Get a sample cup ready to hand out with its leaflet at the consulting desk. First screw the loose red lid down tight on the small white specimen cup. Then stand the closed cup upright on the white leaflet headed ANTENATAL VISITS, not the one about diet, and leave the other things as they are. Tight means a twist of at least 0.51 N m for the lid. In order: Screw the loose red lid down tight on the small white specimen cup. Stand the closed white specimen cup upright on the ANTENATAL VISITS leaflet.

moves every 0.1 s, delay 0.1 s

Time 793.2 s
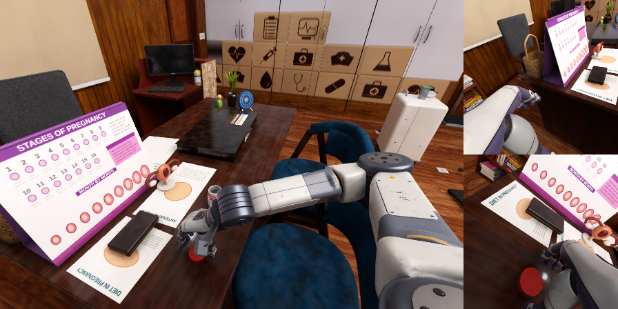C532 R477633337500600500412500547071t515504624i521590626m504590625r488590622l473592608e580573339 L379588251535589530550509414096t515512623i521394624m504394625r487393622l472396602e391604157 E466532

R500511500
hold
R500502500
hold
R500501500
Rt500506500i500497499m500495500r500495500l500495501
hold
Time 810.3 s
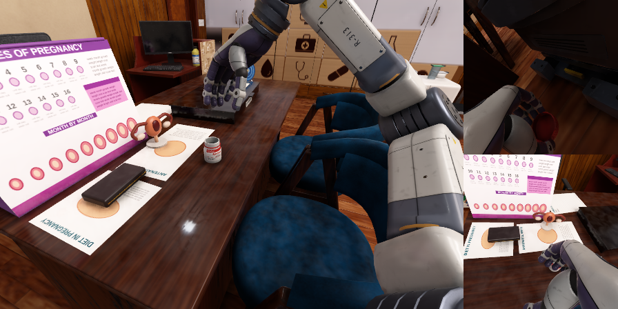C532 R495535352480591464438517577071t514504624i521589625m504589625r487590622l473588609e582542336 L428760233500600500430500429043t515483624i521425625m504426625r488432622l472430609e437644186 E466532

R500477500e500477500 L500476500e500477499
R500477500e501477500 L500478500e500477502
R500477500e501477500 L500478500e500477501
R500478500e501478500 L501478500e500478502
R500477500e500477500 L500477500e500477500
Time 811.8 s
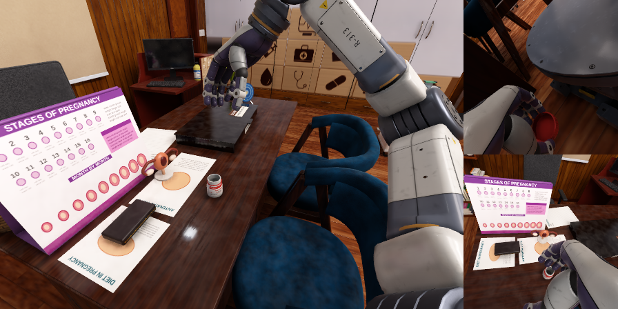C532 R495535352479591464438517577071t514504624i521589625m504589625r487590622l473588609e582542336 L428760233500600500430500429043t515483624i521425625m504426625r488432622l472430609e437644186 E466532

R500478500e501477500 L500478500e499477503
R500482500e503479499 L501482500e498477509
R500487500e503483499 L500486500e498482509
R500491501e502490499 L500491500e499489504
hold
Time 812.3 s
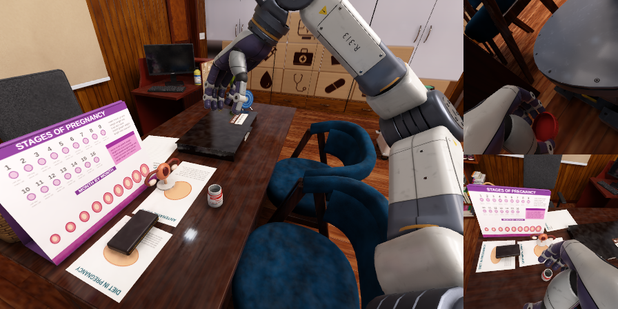C532 R495537352479591464438517577071t514504624i521589625m504589625r487590622l473588609e583542336 L428762233500600500430500429043t515483624i521425625m504426625r488432622l472430609e436644189 E466532

hold
hold
hold
L500489503501500498500
L499477508502499495500
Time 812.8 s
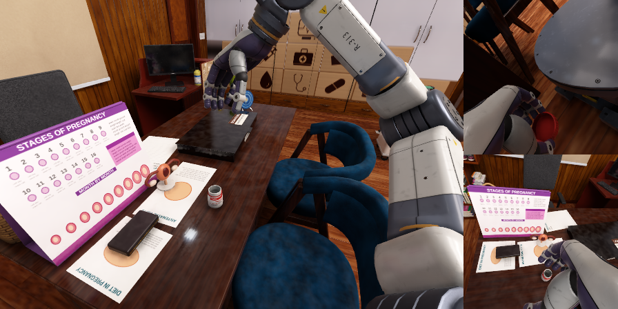C532 R495537352479591464438517577071t514504624i521589625m504589625r487590622l473588609e583541336 L428761233500600500430500429043t515483624i521425625m504426625r488432622l472430609e436643189 E466532

L498463513503498493500
L497454517504498491500
L496448517505498490500
L494446516505497489500
L493445515505497489500
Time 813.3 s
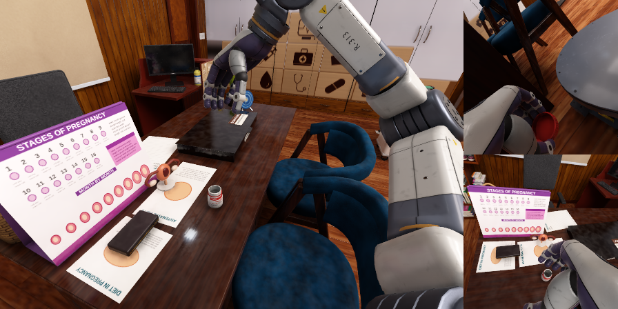C532 R495537352479591464438517577071t514504624i521589625m504589625r487590622l473588609e583541336 L427740240513599507433514427043t515483624i521425625m504426625r488432622l472430609e436640177 E466532

L492445515505497489500
L493445515506497488500
L494445515506497488500
L495444515505497489500
R500501500 L495443517505497489500
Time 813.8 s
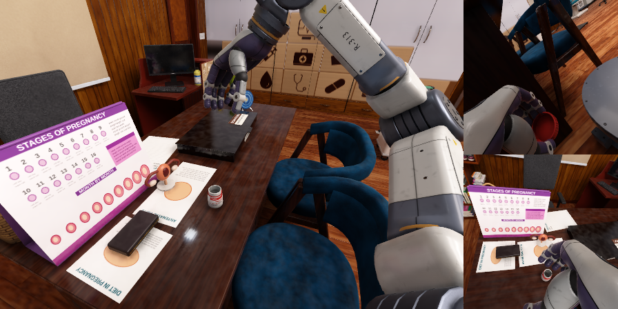C532 R495537352479591464438517577071t514504624i521589625m504589625r487590622l473588609e583541336 L425713248531594516441532426043t515483624i521425625m504426625r488432622l472430609e434637168 E466532

R500505500497501502500 L495443519505497488500
R500511501493503503500 L495445520505497488500
R500516502490505505500 L495445518505497489500
R500520503488506505500 L494445516506497489500
R499521503487506506500 L494445517506497488500
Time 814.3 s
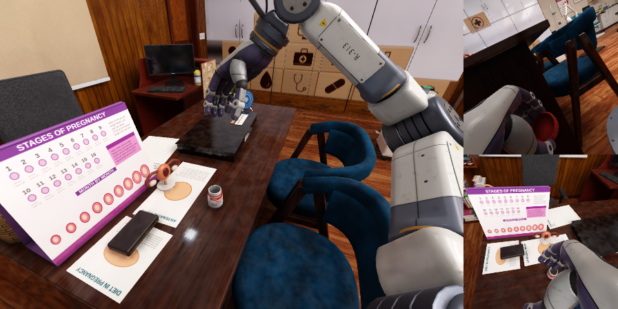C532 R495541352473586456441522578071t514504624i521589625m504589625r487590622l473588609e585544335 L423684257546585525452548426043t515483624i521425625m504426625r488432622l472430609e430635165 E466532

R498522503487506506500 L496447518506497488500
R498523503487506506500 L499445520506497488500
R500523503487506505500 L503444520506497488500t500483498
R500523502487506506500 L504443521506496487500
R500523502487506506500 L504445522506496487500
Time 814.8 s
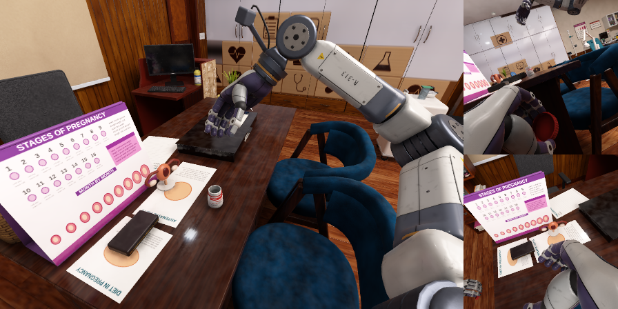C532 R494552353460571442446534577071t514504624i521589625m504589625r487590622l473588609e591551333 L423656267560571536467563430043t515483624i521426625m504426625r488432622l472430609e428635167 E466532

R500522502487506506500 L505447523506497487500
R499521501487506505500 L507448524506497487500
R499521501488507505500 L509448523506497487500
R499522502488507506500 L511449522506497488500
R499523502487506506500 L514450524506496488500
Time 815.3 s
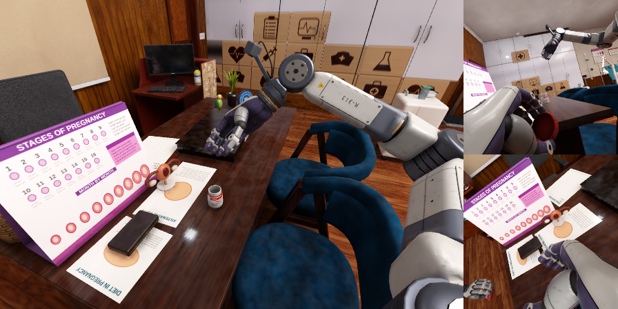C532 R493562353447552433451545574071t514504624i521589625m504589625r487590622l473588609e597557329 L427629278572553546486575435043t514483625i521426625m504426625r488432622l472430609e429638174 E466532

R499524502487506506500 L516453529506496488500
R500523502487506505500 L520459533505497489500
R501523502487506505500 L523464537505498490500
R501523502487506506500 L527471540504497492500
R501523502487507506500 L529477543504497493500e503504532
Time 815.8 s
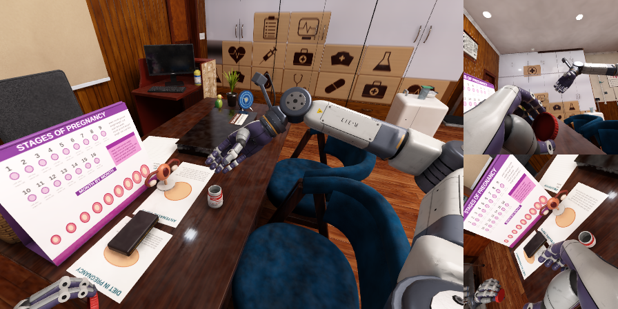C532 R492573354436531429453557567071t514504624i521589625m504589625r487590622l473588609e602560325 L437607295578534553504581442043t514483625i521426625m504426625r488432622l472430609e431642188 E466532

R501522501488507506500 L531482545503498493500e494501529
R499521500488506505500 L531486546503498493500t502483497e485498528
R498522500487506505500 L533487548503498494500e482496531
R498523501487506505500 L536487548503497494500e482494535
R498523501487506506500 L536488546503497494500e486493537
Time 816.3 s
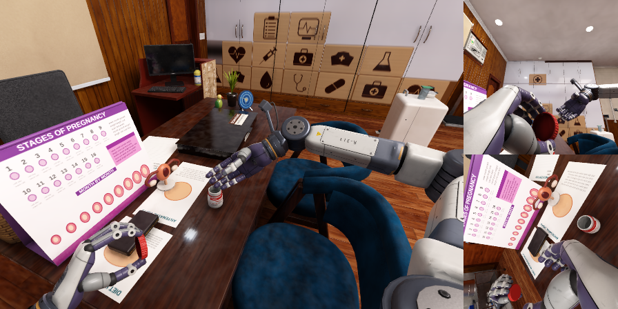C532 R491583354427508433454566559071t514504624i521589625m504589625r487590622l473588609e605563322 L453598318579522557515583447043t515483625i521426625m504426625r488432622l472430609e428642204 E466532

R498521500488506506500 L535489542503498494500e496494537
R499518499490505505500 L531490538503498495500
R500515499492504503500 L527491535502498496500
R501509500 L523493530501498497500
L518495523501498497500
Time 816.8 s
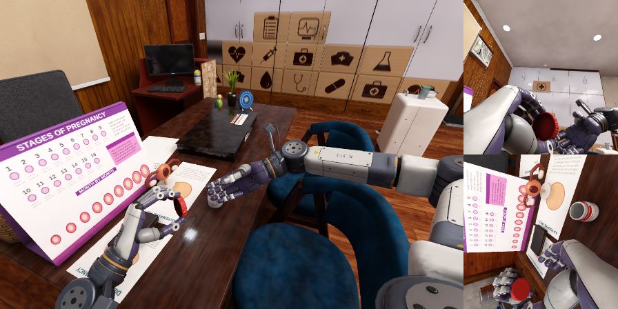C532 R491592354421491439453572550071t514504624i521589625m504589625r487590622l473588609e605565321 L469592337579512559524584451043t515483625i521426625m504426625r488432622l472430609e429640222 E466532

R500500500500500500500 L510498513
L504500505
hold
hold
hold
R493499496
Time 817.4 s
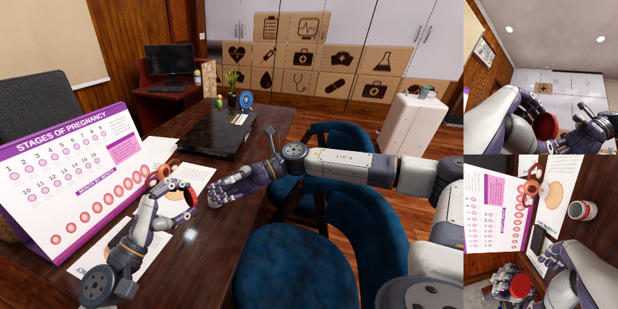C532 R491592355421490439453572550071t514504624i521589625m504589625r487590622l473588609e605565321 L473591342579510561527584452043t515483625i521426625m504426625r488432622l472430609e435639228 E466532

R486498491
R479497486
R477497484
R479497484
R482497486e493498507
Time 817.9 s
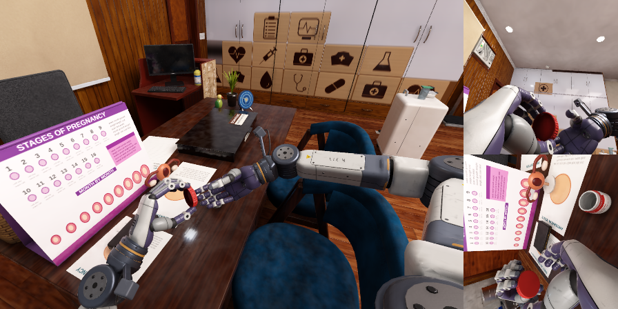C532 R482591349421490439453572550071t514504624i521589625m504589625r487590622l473588609e603566323 L473591342579510561527584452043t515483625i521426625m504426625r488432622l472430609e435639228 E466532

R485498489
R488498492
R493500495
hold
hold
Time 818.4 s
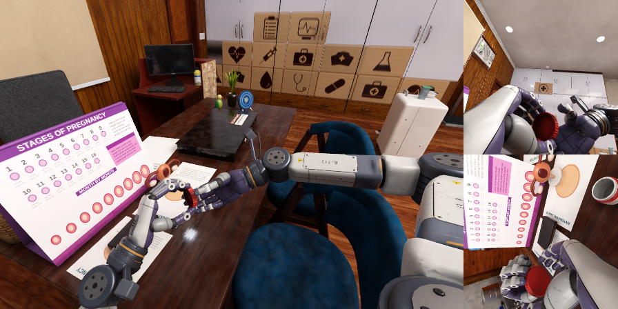C532 R476591345421490439453572550071t514504624i521589625m504589625r487590622l473588609e601566326 L473591342579510561527583452043t515483625i521426625m504426625r488432622l472430609e435639228 E466532

hold
Rt501506500i500495500m500495500r500495500l499497500
Rl499497500
Rt500506500i500495500m500495500r500495500l499499499
Rt500505500i500495500m500495500r500495500l499502498
Rt500505500i500495500m500495500r500495500
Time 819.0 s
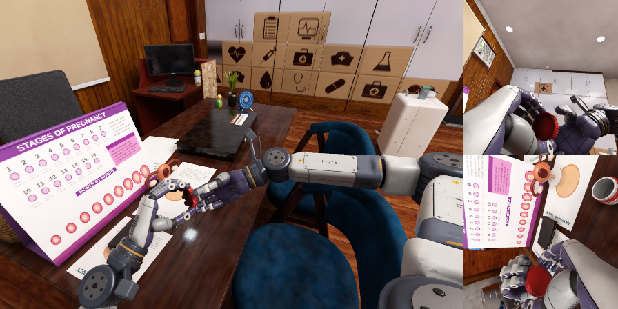C532 R477591345421490439453572550059t515510624i521584625m504584625r487585621l473583611e600566326 L473591342579510561527584452043t515483625i521426625m504426625r488432622l472430609e435639228 E466532

Rt500504500i500495500m500495500r500495500l499505498
Rt500504500i500495500m500495500r500495500l500506499
Rt500504500i500495500m500495500r500495500
Rt500504500i500495500m500495500r500495500
Rt500504500i499500500m500500499r500495500 L500500500
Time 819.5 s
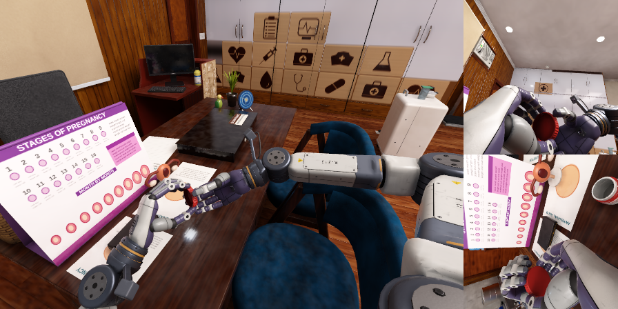C532 R477591345421490439453572550046t515516624i521577626m504577626r487577622l472590609e600566326 L473591342579510561527584452043t516483625i521426625m504426625r488432622l472430609e435639228 E466532

R500499500i500498500m500499500r500495500l500498501
Rt500512498i500493499m500496499 Lt499483497i499511498m501507499
Rt501519496i500488498m500493499
Rt501520496i499488498m500492498l500501500
Rt501520496i499486497m500491498r500498500 Lt500488498i499508499m501506499
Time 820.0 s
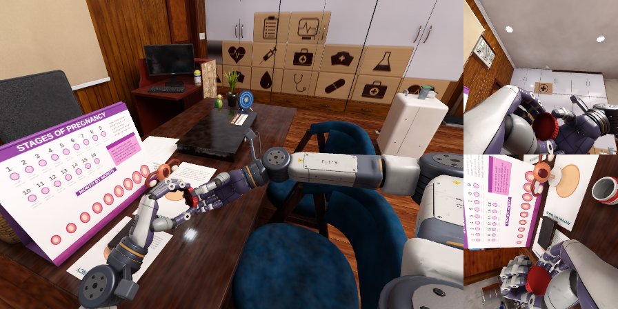C532 R476590345421490439453572550042t515519624i522576626m504577626r487571622l472588609e600566326 L473591342579510561526584452043t515483625i521426625m504426626r488432622l472430609e435639228 E466532

Rm500490498
hold
Rm501491498
hold
Lt500491499i500506499m500504499
Lt500497500i500502500m500501500
Lt500501500i500499500m500499500r500499500l500499500
Lt500503500i500497500m500497500r500496500l500496500
Lt500505500i500495500m500495500r500494500l500494500
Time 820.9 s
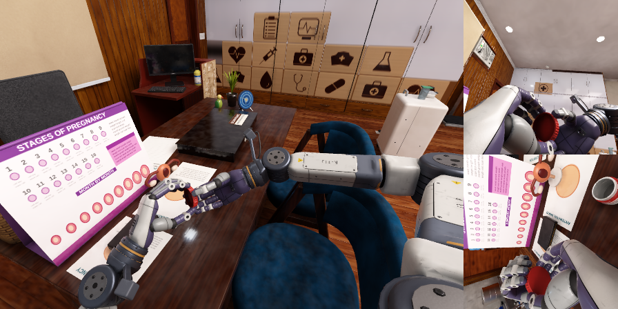C532 R476590345421491439453572550042t515519624i521575625m504576625r488569621l473589609e600566326 L473591342579510561526584452045t515485625i521425626m505425626r488432622l472430609e435639228 E466532

Lt500516499i500483499m500483499r500479500l499478499
Lt500513500r500480500l500479498
Lt500508500r500484500
Li500497500
Lm499499500
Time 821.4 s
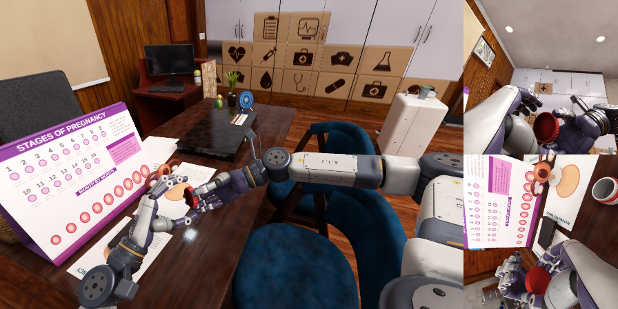C532 R477590345421490439453572550042t515519624i521575625m504576625r488569621l473589609e600566326 L473591342579510561526584452077t515500624i521408625m505408625r488409622l472408608e435639228 E466532

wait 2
L499500499
L494499496
L488497491
L484496486e484501488
L482496482e483501485
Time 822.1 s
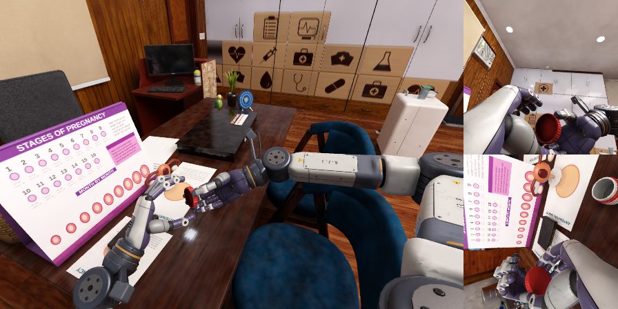C532 R477590345421490439453572550042t515519624i521575625m504576625r488569621l473589609e600566326 L471590340579510561526584452077t515500625i521407625m504407625r488407622l473409608e433640227 E466532

L482497482e485501485
L483498486e489501487
L490499492
L496499497
hold
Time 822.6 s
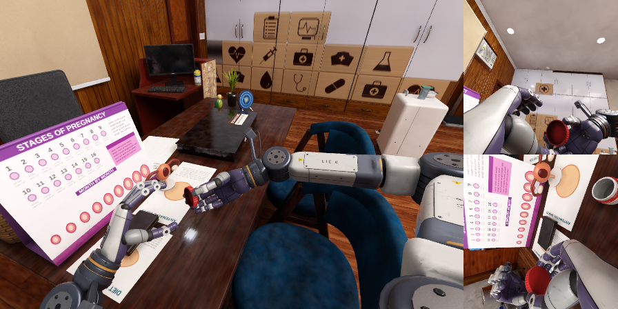C532 R477590345421490439453572550042t515519624i521575625m504576625r488569621l473589609e601566326 L463589333579510561526584452077t515500625i521407625m504407625r488407622l473409608e426640220 E466532

hold
R500501503503499499500t502523494i499486497m500490497
R501501507507497497500t502524494i499485497
R502500511511495495500
R502500513513494494500
R501500514515493493500
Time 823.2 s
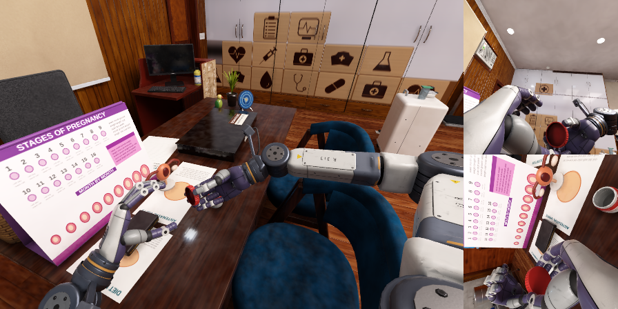C532 R477591347423498436453570554041t515519624i521575625m503576625r488569621l473589609e599566327 L463588333579510561526584452077t515500625i521407625m504407625r488407622l473409608e426640220 E466532

R501500515516492493500
R502500516517492493500
R502500515517492493500
R502500514517492492500
R502500514517492492500 L500501501
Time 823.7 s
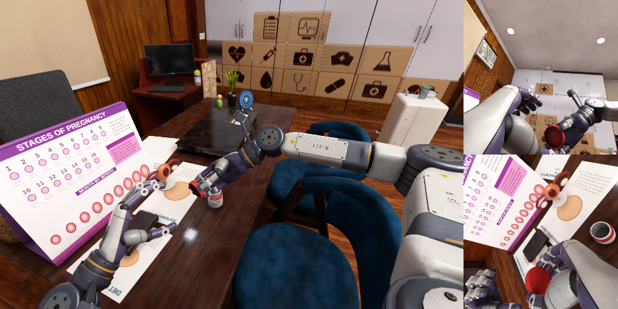C532 R479592354434526430453559566041t515519624i521575625m503576625r488569621l473589609e595564331 L463588333579510561527584452077t515500625i521407625m504407625r488407622l473409608e426640220 E466532

R502500514517492493500 L498505506497499499500e488496501
R501500514517492493500 L497510512493498499500e473490502
R500500514517492492500 L497514517489497498500e463485505
R500500513516493492500 L497515519488497498500e460480509
R501502513516493493500 L498515520488497498500e450470514
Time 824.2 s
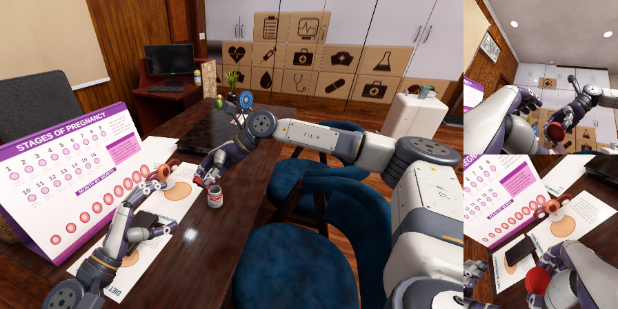C532 R480593361449554434450544575041t515519624i521575625m503576625r488569621l473589609e590562335 L462592337578514562529579446077t515500625i521407625m504407625r488407622l473409608e418637221 E466532

R502503513516493493500 L498514520488497498500
R502506514516492493500e492493505 L496514520488496498500e453463515
R502507514516492493500 L491515520488496498500e449440527
R502509514517492493500 L495518521486496498500e458441530
R502512515517492493500 L491515522486495499500
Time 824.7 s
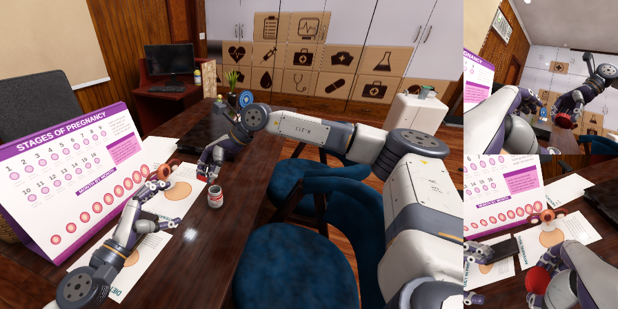C532 R482596369465577446445530578041t515519624i521575625m503576625r488569621l473589609e586559337 L462600347576523561535565432077t515500625i521407625m504407625r488407622l473409608e394618231 E466532

R501514516517492492500 L497518519486497498500
R502513515517493493500 L496515520487497499500
R502512515517493493500 L498516519488497499500
R502513515516492493500 L499516519488496499500
R502514515516492493500 L503518520487496498500
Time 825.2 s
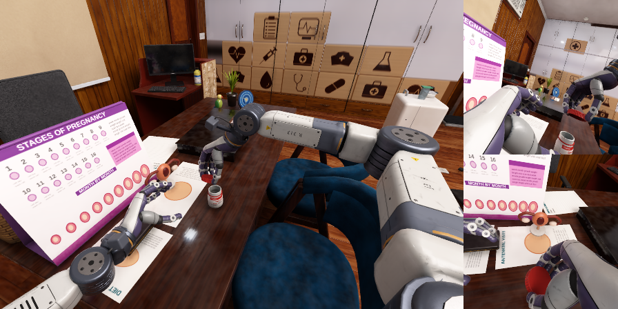C532 R483603377482593468437514576041t515519624i521575625m503576625r488569621l473589609e582559339 L458608357572535560542547422077t515500625i521407625m504407625r488407622l473409608e386598244 E466532

R502514515516493493500 L506519521487496498500
R503513513515493493500 L512520520488497498500
R503512511514494494500t500524494 L516520518489497499500e516477530
R502510509511495495500 L517518516490497499500e517477529
R501507508509496497500 L516515514492497499500e517477526
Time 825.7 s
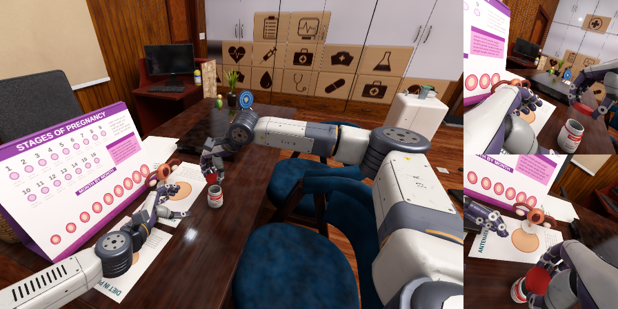C532 R485610385496600492429503570041t515519624i521575625m503576625r488569621l473589609e580560340 L462618367570544556548529417077t515500625i521407625m504407625r488407622l473409608e391588257 E466532

R501504505505498498500 L510511509495498499500
R501502502502499499500 L504504503
R500500500
hold
hold
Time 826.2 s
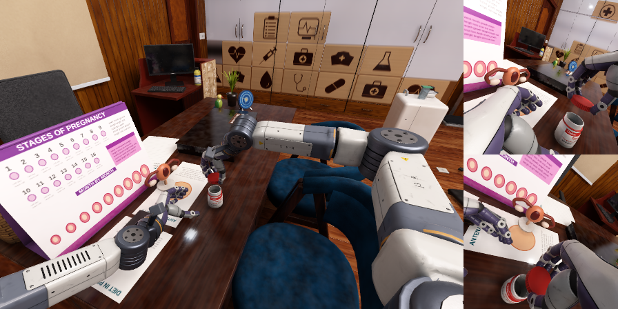C532 R485612388500600500426500567041t514519624i521575625m503576625r488569621l473589609e580560340 L466623371569547554551522416077t515500625i521407625m504407625r488407622l473409608e396582264 E466532

R499507501492500500500
R499513503484500499500
R498517505480500499500
R498515505481500499500
R499511500486500500500
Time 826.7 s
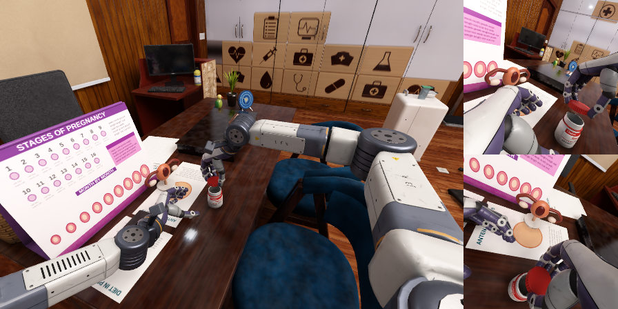C532 R485616388501599483426512566041t514519624i521575625m503576625r488569621l473589609e575561342 L466623370569548554551522416077t515500625i521407625m504407625r488407622l473409608e396582264 E466532

R500506495492500500500
R501502492t503524494m501490498
R501501491501500500500
R501502492508501500500
R500502494515501500500
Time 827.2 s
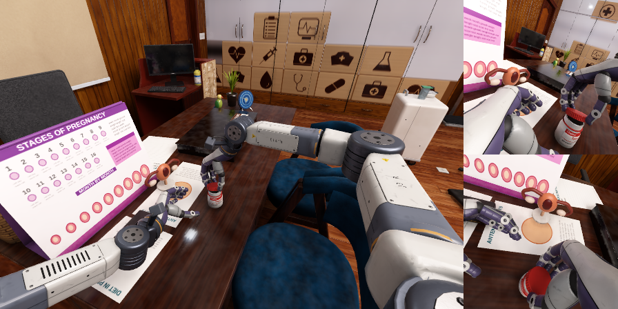C532 R485619386501595470426521564041t515519624i521575625m504576625r488569621l473589609e573563343 L466623370569548554550522416077t515500625i521407625m504407625r488407622l473409608e396582264 E466532

R500503494518500501500
R500503495518499501500
R500505496514500501500e509498496
R499506497509500501500
hold
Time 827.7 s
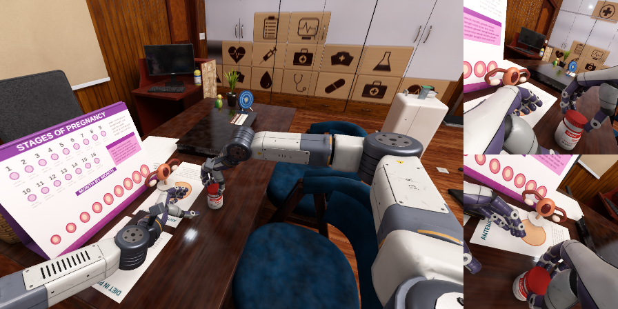C532 R485621384500600497426502567041t515519624i521575625m504576625r488569621l473589609e580562340 L466623370569548554550522416077t515500625i521407625m504407625r488407622l473409608e396582264 E466532

hold
R501501500
hold
R500501500
R500503500500504500500t502529492i500483497m501489497l500501500
R500508500500512500500t502530491i500482496m501488497
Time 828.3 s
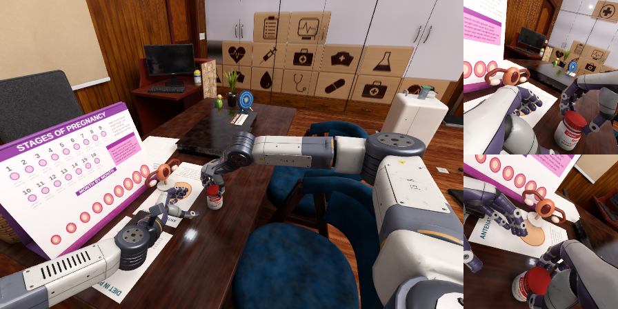C532 R485622384500600500426500568041t515519624i521575625m504576625r488569621l473589609e580563340 L466623370569548554550522416077t515500625i521407625m504407625r488407622l473409608e396582264 E466532

R500509500500522499500t502531491
R500509501499531499500m500488497l500499500
R500509502499539499500 L500501502499500500500
R500509502499544499500
R500509502499547499500t505531491l500498500
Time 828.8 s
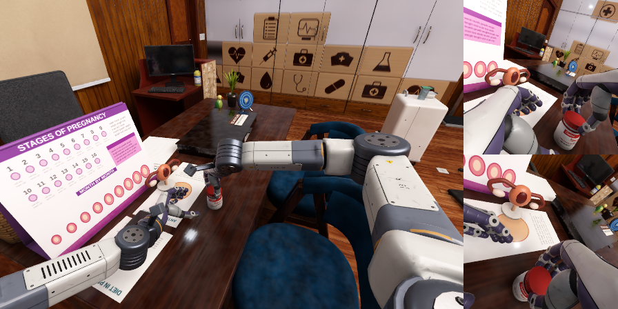C532 R484622384499600501466499594041t513519624i522574625m504576625r488569621l472588609e576564342 L466623371569548554550522416077t515500625i521407625m504407625r488407622l473409608e396582264 E466532

R500509502499547499500 L499502501
R501509502499547499500e458505510
R501509502499547499500e458504508
R501509502499547499500i498483496l500499500
R501509502499547499500e456504504
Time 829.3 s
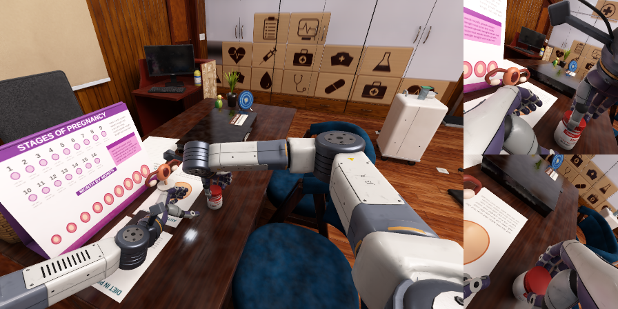C532 R484622385499600501543499590041t514519624i522574625m504576625r488569621l472586609e557565348 L466623371569548554550521416077t515500625i521407625m504407625r488407622l473409608e396582264 E466532

R501510502498547499500e458495502
R501509501498547499500l500499500e459485501
R502509501499547499500e460481499
R501509501499547499500e461482497 Le499500500
R502509502499547500500e462485495
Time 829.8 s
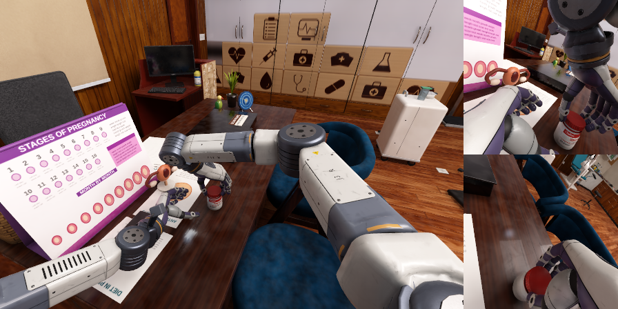C532 R484623386500600501595500532041t515519624i521575625m504576625r488569621l472584609e537561349 L466623371569548554550521416077t515500625i521407625m504407625r488407622l473409608e396582264 E466532

R502509502499547500500e466490493
R502509501500546500500e472501494
R502509501500546500500
R502509501499547501500
R502509501499547501500
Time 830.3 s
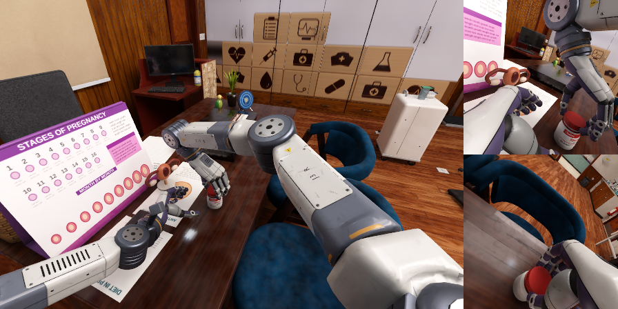C532 R485622386500600501589500454041t515519624i521574625m504576625r488569621l472584609e522556346 L466622371569548554550521416077t515500625i521407625m504407625r488407622l473409608e396581265 E466532

R502509501500547500500e492514497
R502509500500546500500e499510501
R501509500500547500500
R502509500500547501500
R502508500500547501500
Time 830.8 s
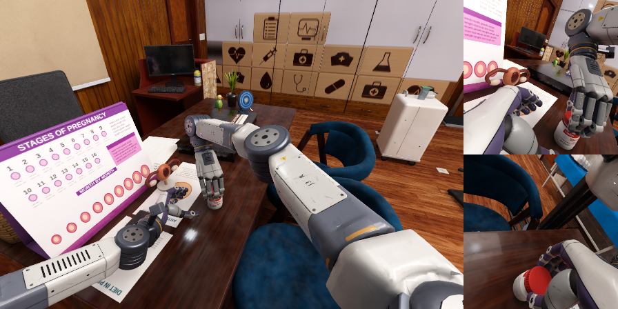C532 R486623386500600500529500404041t515519624i521574625m504576625r488569621l472584609e520562346 L466623371569548554550521416077t515500625i521407625m504407625r488407622l473409608e396582265 E466532

R502509500500547500500
R501509500499547500500
R501509500500547500500
R501509500500546500500
R501509500500544500500
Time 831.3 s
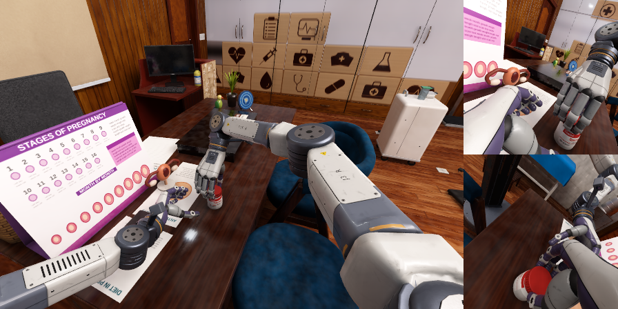C532 R486623385500600500452501412041t515519624i521574625m504576625r488569621l472584609e542562349 L466622371569548554550521416077t515500625i521407625m504407625r488407622l473409608e396582265 E466532

R501509500500538501500
R501508500500530500500
R501508500499520500500
R501508501499510500500
hold
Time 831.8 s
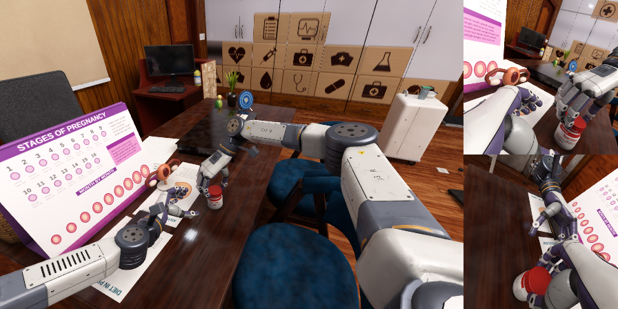C532 R486623385499600500415499447041t515519624i521574625m504576625r488569621l472584609e562560347 L466622371569548554550521416077t515500625i521407625m504407625r488407622l473409608e396582264 E466532

hold
R501504501500500499500t503524494i500487498m500492499l500499500
R501500501t501508499i500496500m500497500
R501497501t500499500i500501500m500501500r500501500l500501500
R500495500500499500500t499497500i499503500m500503500r500504500l500504500
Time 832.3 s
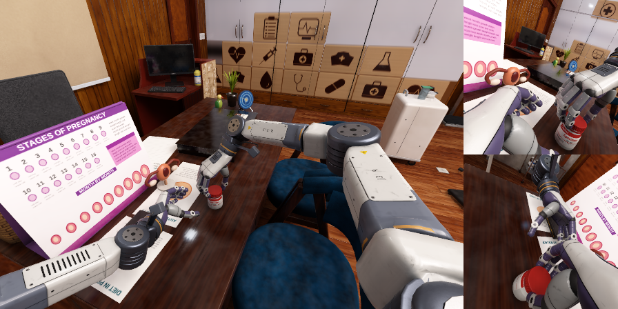C532 R486622384500600500414500448042t515519624i521576626m504577626r488569621l472583609e563560346 L466623371569548554550521416077t515500625i521407625m504407625r488407622l473409608e396581264 E466532

R500490499500492500500t500495500i500504500m500505500r500506500
R500486500500484500500t500487500i500513500m500513500r500517500l501507498
R500490501500473500500t500489500i500510500m500508500l501503499
R500497501500464500500t500494500i500505500l500500501
R500501500500455499500l500498501
